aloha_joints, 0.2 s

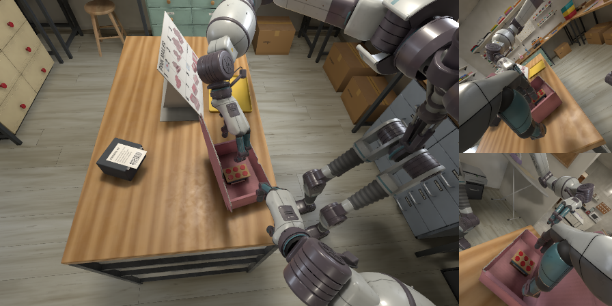R joints 117 57 -102 114 -62 51 120, 596 -122 964, 7 7 -99, -21 98 6, 92, tips 22 1 154, 30 114 155, 6 112 154. L joints 66 55 -41 116 106 -69 -55, 573 134 973, 6 -26 -96, 14 96 -25, 65, tips 21 -15 153, 30 -100 155, 6 -100 154. Torso joints 457. Base. Camera 774 295 1574, -21 -52 -83, -96 29 6
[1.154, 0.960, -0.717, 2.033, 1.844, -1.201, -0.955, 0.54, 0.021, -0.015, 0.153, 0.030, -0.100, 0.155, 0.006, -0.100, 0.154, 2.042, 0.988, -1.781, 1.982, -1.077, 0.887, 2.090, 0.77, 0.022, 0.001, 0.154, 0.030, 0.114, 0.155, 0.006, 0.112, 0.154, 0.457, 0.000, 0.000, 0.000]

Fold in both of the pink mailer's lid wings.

[1.209, 0.909, -0.728, 1.996, 1.860, -1.280, -1.047, 0.39, 0.021, -0.024, 0.154, 0.030, -0.089, 0.155, 0.006, -0.089, 0.154, 2.033, 1.015, -1.740, 1.940, -0.990, 0.980, 1.888, 0.65, 0.022, 0.008, 0.153, 0.030, 0.105, 0.155, 0.006, 0.101, 0.154, 0.459, 0.000, 0.000, 0.000]
